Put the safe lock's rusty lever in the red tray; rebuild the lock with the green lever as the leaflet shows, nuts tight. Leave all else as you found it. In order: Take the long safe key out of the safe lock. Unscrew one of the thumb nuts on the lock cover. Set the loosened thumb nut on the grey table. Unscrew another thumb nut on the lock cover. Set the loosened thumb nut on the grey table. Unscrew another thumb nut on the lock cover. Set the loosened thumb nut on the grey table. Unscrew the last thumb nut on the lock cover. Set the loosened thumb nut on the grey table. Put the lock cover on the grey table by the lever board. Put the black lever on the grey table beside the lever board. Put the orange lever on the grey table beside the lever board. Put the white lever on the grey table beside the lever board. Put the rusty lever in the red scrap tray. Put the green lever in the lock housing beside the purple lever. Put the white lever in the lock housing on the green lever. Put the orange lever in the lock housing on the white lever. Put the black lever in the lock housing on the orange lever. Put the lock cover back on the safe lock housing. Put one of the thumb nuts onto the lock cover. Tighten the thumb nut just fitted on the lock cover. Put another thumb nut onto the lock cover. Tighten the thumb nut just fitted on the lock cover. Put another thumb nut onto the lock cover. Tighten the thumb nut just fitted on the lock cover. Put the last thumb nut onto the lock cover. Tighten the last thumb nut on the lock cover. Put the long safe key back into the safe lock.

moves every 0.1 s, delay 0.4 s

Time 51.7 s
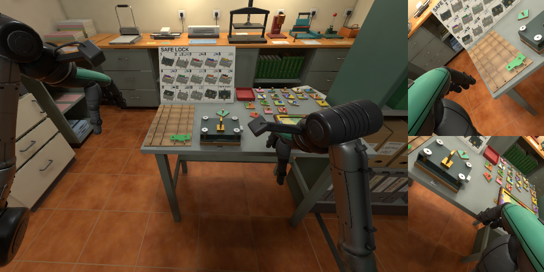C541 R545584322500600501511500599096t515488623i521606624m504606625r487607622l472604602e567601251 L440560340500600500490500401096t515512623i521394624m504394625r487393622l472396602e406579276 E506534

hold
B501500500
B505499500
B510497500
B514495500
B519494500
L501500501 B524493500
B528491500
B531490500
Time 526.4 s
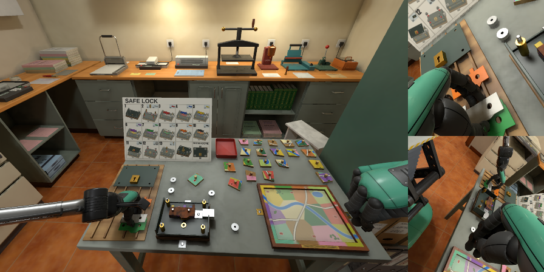C537 R573579289500600500400500508000t515559618i522544622m505540620r490542557l479542551e620574224 L440642326501599488504488401031t514478624i523432625m507432625r490459566l479461560e380550264 E506534

Lr500500497l501500497
Lr500500497l501499498
Ll500500498
Lt501492499r500500497l500500498
Li499503500l500500498
hold
Lr499499498l500499498
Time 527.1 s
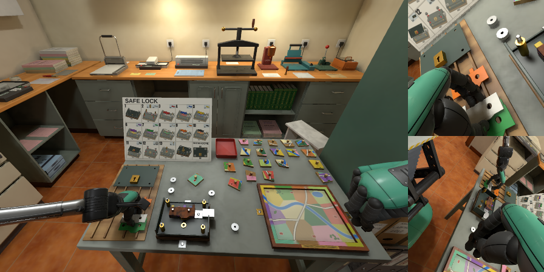C537 R573579289500600500400500508000t515559618i522544622m505540620r490542557l479542551e620574224 L440642326501599488504488401028t514476624i524433625m506433625r491459561l479460556e380550264 E506534

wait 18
L499502500
L499500500
L499499500t500492499i500503499m501502500r500499499
L499498500
L499497500i500504499m500503500
L499497500t501494499
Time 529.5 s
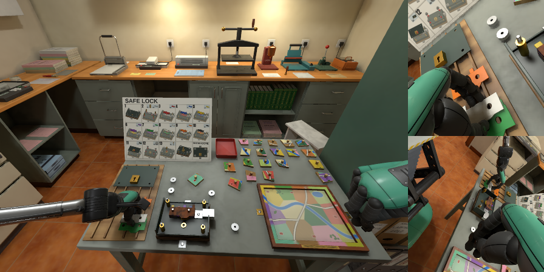C537 R573579289500600500400500508000t515559618i522544622m505540620r490542557l479542551e620574224 L440642326501599488504488401028t514476624i523433625m506433625r490459558l479459552e380550264 E506534

L500497500i500502500m500503499
L500497500
Lt501498499i500502500m500502499
Lt500498500m500502500
Lt500500502i500502501m500502502r500502509l500502508
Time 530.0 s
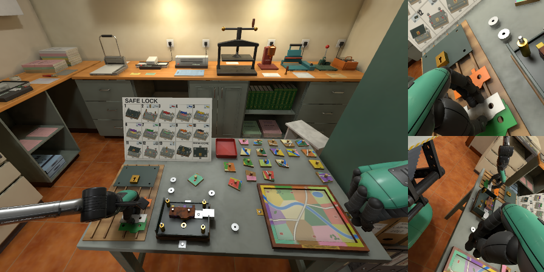C537 R573579289500600500400500508000t515559618i522544622m505540620r490542557l479542551e620574224 L440641326500599489504489401017t515468623i523437624m506435625r490458557l479459552e379549263 E506534

Li500502501m500502502
Lt500499501i500503501m500504501
Lt500495500i500505500m500506500
Lt500495500i500506500m500506500
Lt500495500i500506500m500506500
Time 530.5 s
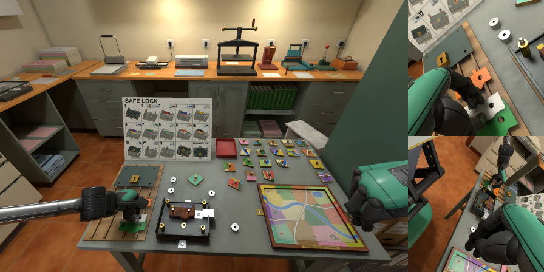C537 R573579289500600500400500508000t515559618i522544622m505540620r490542557l479542551e620574224 L440640326500599489504489401012t515466624i523439625m506438625r490460562l479461556e379549262 E506534

L500499500t500502500i500499500m500498500
L500497500500501500500t500509500i500491500m500491500
L500493500501502500500t500501500i500499500m500499500
L500491500t500503500i500496500m500497500
L500491500501502500500t500507499i500493499m500493499
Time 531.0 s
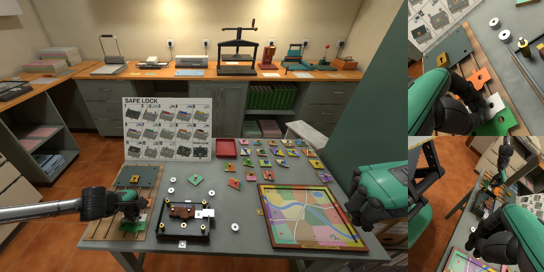C537 R573579289500600500400500508000t515559618i522544622m505540620r490542557l479542551e620574224 L440640326500599489504489401000t515460625i524446626m506446626r490460566l478461560e379549262 E506534

L500494500t500514499i500486499m500486499
Lt500511500m500489500
hold
hold
hold
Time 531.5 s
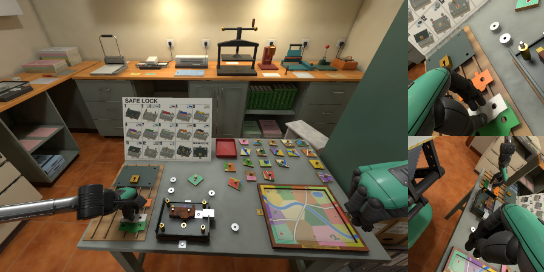C537 R573579289500600500400500508000t515559618i522544622m505540620r490542557l479542551e620574224 L440637326500599490501490401017t515469624i524437625m507437625r490460566l478461560e378548261 E506534

Lt500501500i500498501
Lt500508501i499490502m499509494
Lt500520502i496478502m498524477
Lt500529499i495472498m499525462
Lt500525497i494478496m502515463
Lt500515497i495488497m501503476
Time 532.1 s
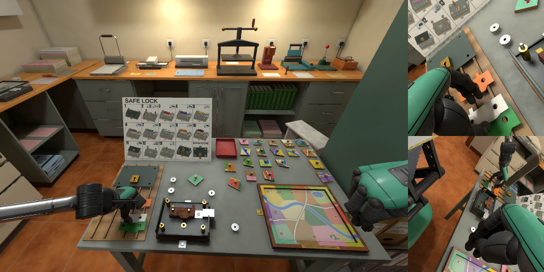C537 R573579289500600500400500508000t515559618i522544622m505540620r490542557l479542551e620574224 L440637326500599490500490401036t515479624i524427626m506429625r490460566l478461560e378548261 E506534

Lm500501488
Lm500501494
hold
hold
hold
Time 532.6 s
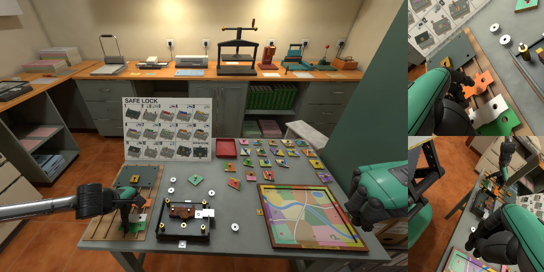C537 R573579289500600500400500508000t515559618i522544622m505540620r490542557l479542551e620574224 L440637326500599490500490401072t515511623i516394624m506455579r490460566l478461560e378548261 E506534

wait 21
L500501500500499500500t500497501i500504501
L499503499500498500500t500491501i500509501
L499505499499498500500t500489501i500512500
L500505499t500489500
L500506500t500491497i500504497
L500507500t500489491i499506490
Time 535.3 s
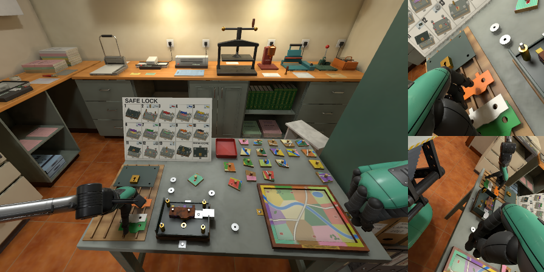C537 R573579289500600500400500508000t515559618i522544622m505540620r490542557l479542551e620574224 L440637326500599490501490401067t515511624i515400626m506456575r490460566l478461560e378548261 E506534

L500508499t500487483i500511483
L500508499t501491486i501510485
L500507500t500496496i500500499
L500507500t500497499i500502501m501500498r500500498l501499498
L500507500t500497498i500503498m501500500r500499500l501500500
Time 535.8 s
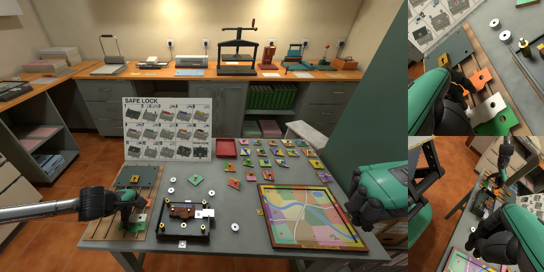C537 R573579289500600500400500508000t515559618i522544622m505540620r490542557l479542551e620574224 L440640325500599489503489401040t515491619i515416620m506456575r490460566l478461560e379549262 E506534

L500506500t499500499i500501498m500500499l500500499
Lt500498499i500501499m500500497r500500498l500500498
Li500501499r500500497
Lm500500497r500500497l501500497
Lt501498498i501502497m500500497r500500497l501499498
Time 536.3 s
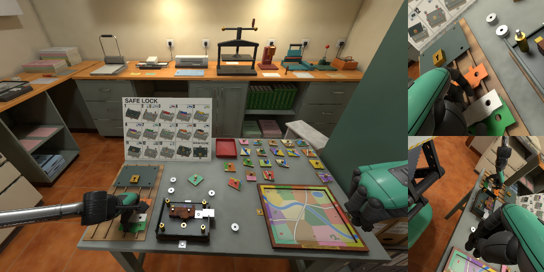C537 R573579289500600500400500508000t515559618i522544622m505540620r490542557l479542551e620574224 L440644325500599489503489401027t516482608i516424610m507456574r490460565l479461559e380551263 E506534

Lt500501499i500500499m500500504r500500503l500500503
Lr500501503l499500503
Lm500500504
Lr500500502l500500501
hold
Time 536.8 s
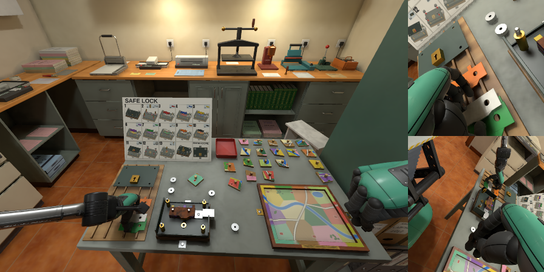C537 R573579289500600500400500508000t515559618i522544622m505540620r490542557l479542551e620574224 L440645325500599489503489401024t516480607i516426607m506456569r490459562l479460556e380551263 E506534

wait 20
L499502499501500500500
L499503499
L499504499501500500500
L499503499
L499502499
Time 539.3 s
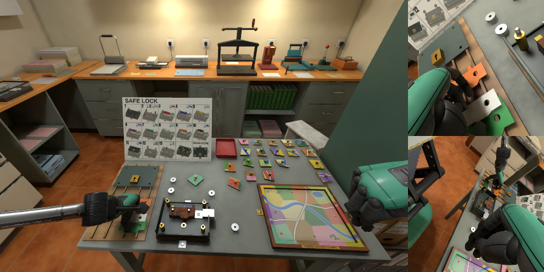C537 R573579289500600500400500508000t515559618i522544622m505540620r490542557l479542551e620574224 L440645325500599489503489401026t516482607i516425608m506456574r490460566l479461559e380551263 E506534

hold
hold
Lt501495500i501505500
hold
Li501505500
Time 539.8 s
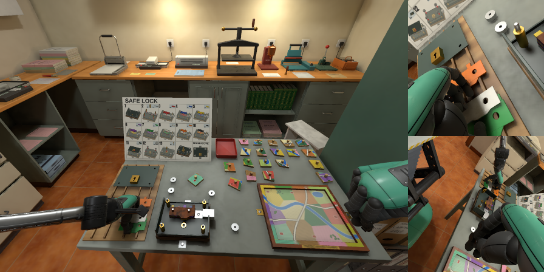C537 R573579289500600500400500508000t515559618i522544622m505540620r490542557l479542551e620574224 L439646325500600491503491400026t516482607i516425608m506456574r490460566l479461559e380551263 E506534

Li500505500
Li500505500
Lt500498500i500502500
Lt500499500
Lt500499499i500502499m500500499r500500499
Lt500498498i501504498m500500497r500500497l500500497
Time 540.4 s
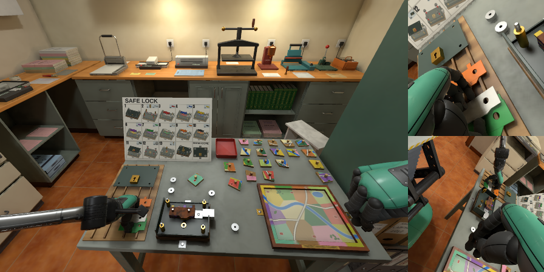C537 R573579289500600500400500508000t515559618i522544622m505540620r490542557l479542551e620574224 L439646325500600491503491400018t517477607i517432608m506456574r490460566l479461559e380551263 E506534

Ll501500497
Lt500497499i501505499m500500497r500500497
Lm500500497r500500497l501499498
Lm500500497r500500497l500500498
Lm500500497r500500497l500500498
Lm500500497r500500497l500500498
hold
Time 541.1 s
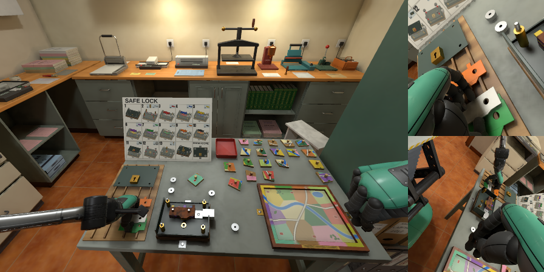C537 R573579289500600500400500508000t515559618i522544622m505540620r490542557l479542551e620574224 L439646325500600491503491400016t517475606i517432608m506456570r490460562l479460556e380551263 E506534

Lm500499498r500499498l500499499
hold
hold
Lm500500499r500499499l500499499
hold
hold
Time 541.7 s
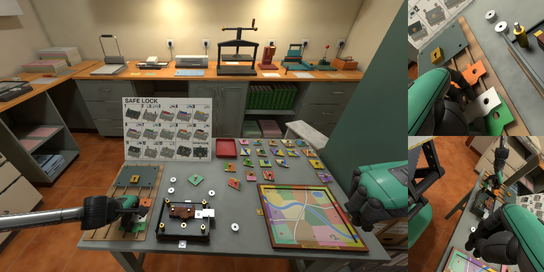C537 R573579289500600500400500508000t515559618i522544622m505540620r490542557l479542551e620574224 L439646325500600491503491400017t517475606i517432608m506455565r490459558l478459552e380551263 E506534

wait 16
L500499500
L500498500
L500496500
L500495500
L501495500
L501496500
hold
hold
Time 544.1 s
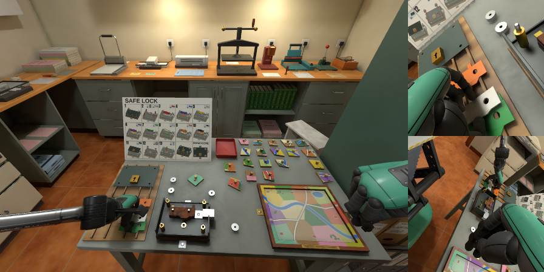C537 R573579289500600500400500508000t515559618i522544622m505540620r490542557l479542551e620574224 L439645325500600490503490400016t517475606i517432608m506455564r490458557l478459552e379551262 E506534

L500499499
hold
hold
hold
Lt500499500i501506497r499499500
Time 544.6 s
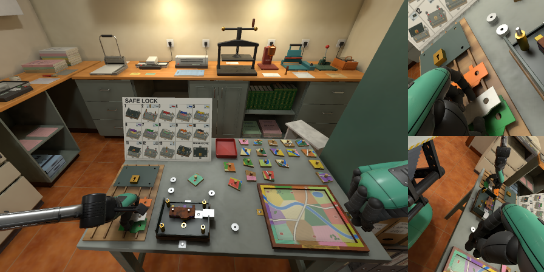C537 R573579289500600500400500508000t515559618i522544622m505540620r490542557l479542551e620574224 L439644325500600490503490400016t517475606i517432608m506455564r490458557l478459552e379550262 E506534

hold
L498499500
L494498499
L489497498501500500500
L484497496502500500500
L480499495503500500500
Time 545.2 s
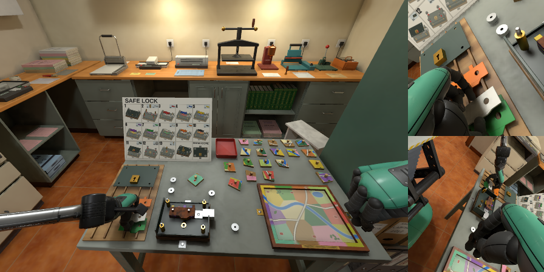C537 R573579289500600500400500508000t515559618i522544622m505540620r490542557l479542551e620574224 L439644325500600490503490400017t518476607i518433608m506455564r490458557l478459552e379550262 E506534

L478500494504501501500
L477500494505501501500
L476500494505501500500
L475501494505501500500
L475500494505501501500
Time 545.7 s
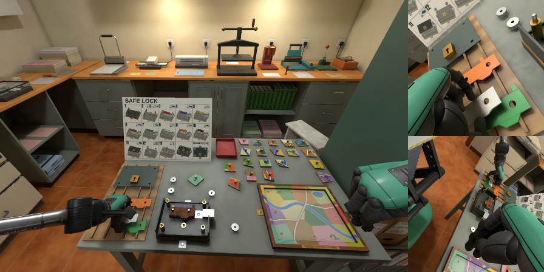C537 R573579289500600500400500508000t515559618i522544622m505540620r490542557l479542551e620574224 L430643323500600495502495400017t518476607i518433608m506455564r490458557l478459552e376547255 E506534

L478501494504501501500
L483502496503501500500
L489503498
L493504499501500500500
L496505501
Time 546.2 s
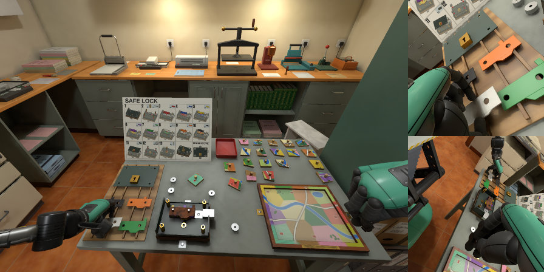C537 R573579289500600500400500508000t515559618i522544622m505540620r490542557l479542551e620574224 L418644320498600503500503400017t518476607i518433608m506455564r490458557l478459552e374542246 E506534

L497505501
L498504501
hold
hold
L500500500
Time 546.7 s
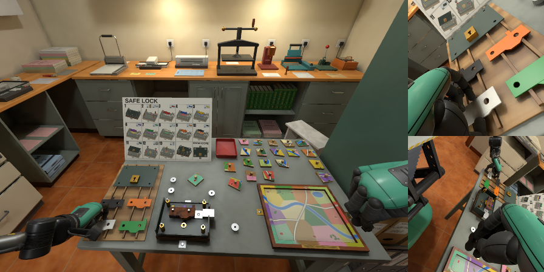C537 R573579289500600500400500508000t515559618i522544622m505540620r490542557l479542551e620574224 L414646320499600505500505400017t518476607i518433608m506455564r490458557l478459552e373542245 E506534

hold
hold
hold
Lt499497499
hold
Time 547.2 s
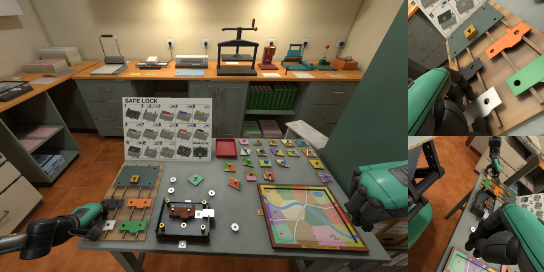C537 R573579289500600500400500508000t515559618i522544622m505540620r490542557l479542551e620574224 L413647320499600505500505400017t518476607i518433608m506455564r490458557l478459552e373542245 E506534

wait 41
Lt498497498
hold
hold
hold
hold
hold
hold
hold
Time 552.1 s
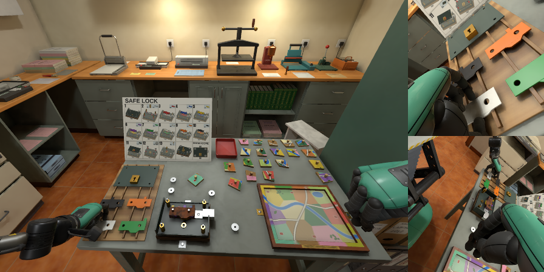C537 R573579289500600500400500508000t515559618i522544622m505540620r490542557l479542551e620574224 L413647320499600505500505400017t517475607i517433608m506455564r490458557l478459552e373542245 E506534

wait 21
Lt500497498i500505498
hold
hold
hold
hold
hold
hold
hold
hold
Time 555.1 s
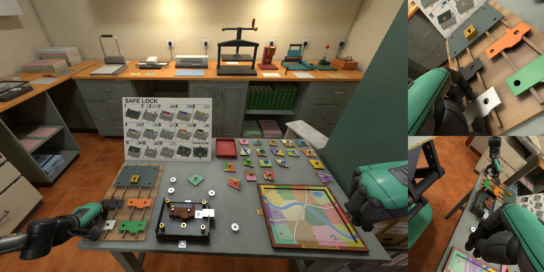C537 R573579289500600500400500508000t515559618i522544622m505540620r490542557l479542551e620574224 L413647320499600505500505400016t517475607i517432608m506455564r490458557l478459552e373542245 E506534

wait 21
L500501500
hold
Lt500498499i501504498
Lt500499500i500501500
Lt500501500i500499500
Lt500502500
Lt500503500i500498500
Lt499503500i499497500
Lt499505500i499494500m500500502r500501501l500501501
Li499494500m500501505r500500503l500502504
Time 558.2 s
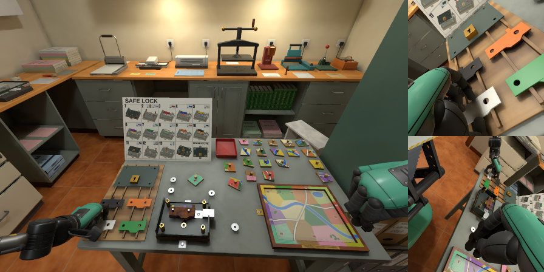C537 R573579289500600500400500508000t515559618i522544622m505540620r490542557l479542551e620574224 L413647320499600505500505400018t517476607i517432608m506455564r490458557l478459552e373543245 E506534

Lm500501507r500500504l500501503
Li500499500m500500506r500501503l500500503
Lm500500504r500500502l500500503
Lm500500503r500500502l500500502
Lr500500502l501500502
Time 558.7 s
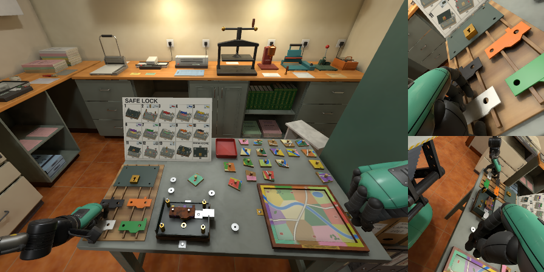C537 R573579289500600500400500508000t515559618i522544622m505540620r490542557l479542551e620574224 L413647320499600505500505400026t516482607i516424608m506456569r490458560l478460555e373543245 E506534

Lr500500502
Lr500500502
Ll500501501
L500498500r500501501
L500492500
L500487500r500501501
L501485500
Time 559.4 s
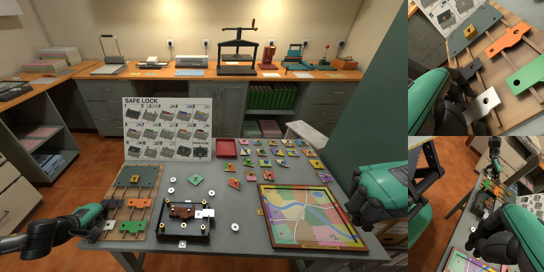C537 R573579289500600500400500508000t515559618i522544622m505540620r490542557l479542551e620574224 L414647320499600505500505400027t516482607i516425608m506456574r490459565l479460559e373543245 E506534

L502485499
L506486500499499500500
L513488501i500499500
L524488502499498500500
L533486503499497499500t500501500
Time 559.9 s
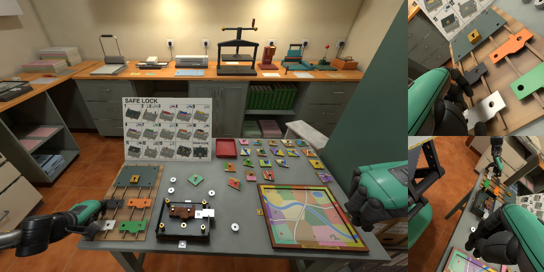C537 R573579289500600500400500508000t515559618i522544622m505540620r490542557l479542551e620574224 L414641320499600505500505400027t516482607i516425608m506456574r490460566l478461559e373540242 E506534

L538485503498496499500
L540484504498496500500t500501500i500499500
L541483503497496500500
L541484503498496499500e509510531
L541488504498497499500e513510535
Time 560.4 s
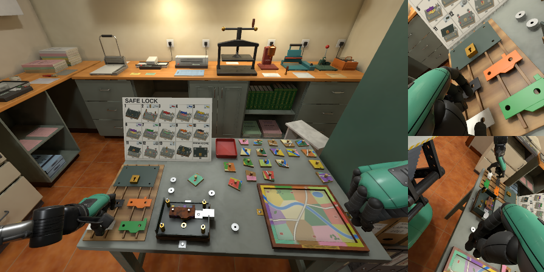C537 R573579289500600500400500508000t515559618i522544622m505540620r490542557l479542551e620574224 L427634321499600503505503400028t516483607i516424608m506456574r490460566l478461559e374542247 E506534

L542492506e517512538
L543498505
L544501506
L545502506
L545502505
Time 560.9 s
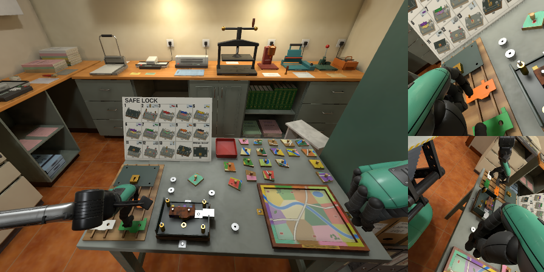C537 R573579289500600500400500508000t515559618i522544622m505540620r490542557l479542551e620574224 L449627323500600500510500401029t516483607i516423608m506456574r490460566l478461559e379548263 E506534

L542502505e532513533
L536502504e530510528
L526503503
L517504501
L508504501
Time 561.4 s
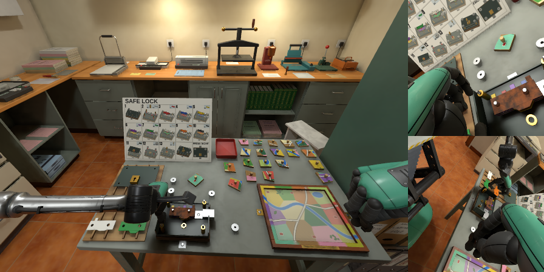C537 R573580289500600500400500508000t515559618i522544622m505540620r490542557l479542551e620574224 L472628326500600499510499401029t516483607i516423608m506456574r490460566l478461559e394557282 E506534

L504504500
L502506500
L501507501
L500508501
L499509500
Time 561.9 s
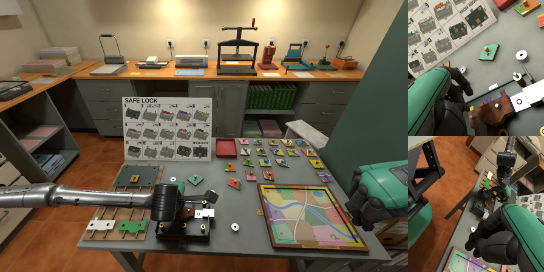C537 R573579289500600500400500508000t515559618i522544622m505540620r490542557l479542551e620574224 L481630327500600499510499401029t516483607i516423608m506456574r490460566l478461559e401560288 E506534

L499509499
L499509499
L500508500
L500507500
L500504500
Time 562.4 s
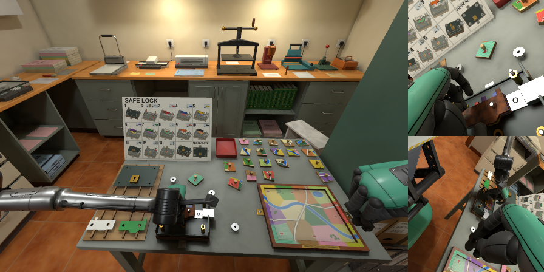C537 R573579289500600500400500508000t515559618i522544622m505540620r490542557l479542551e620574224 L481634327500600499510499401029t516483607i516423608m506456574r490460566l478461559e402562288 E506534

hold
hold
hold
hold
hold
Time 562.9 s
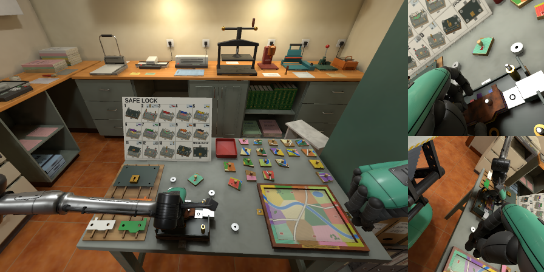C537 R573579289500600500400500508000t515559618i522544622m505540620r490542557l479542551e620574224 L481637327500600500510500401029t516483607i516423608m506456574r490460566l478461559e403563288 E506534

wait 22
L500501500
L500502500
L501503499
L501503499
L500503500
L500503500
hold
hold
Lt500497500i500503500
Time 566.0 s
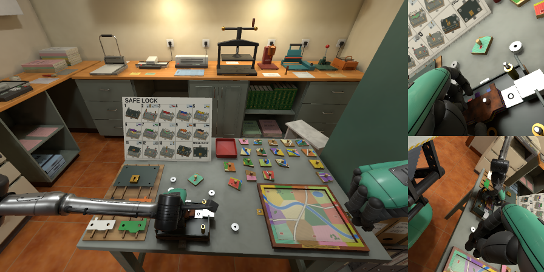C537 R573579289500600500400500508000t515559618i522544622m505540620r490542557l479542551e620574224 L481639327500600500510500401029t516483607i516423608m506456574r490460566l478461559e403564288 E506534

Lt500495500i500505500
Li501505500
Lt501497500i501505500
Lt500502500i501505500
Li501506500
L501500500i501506500
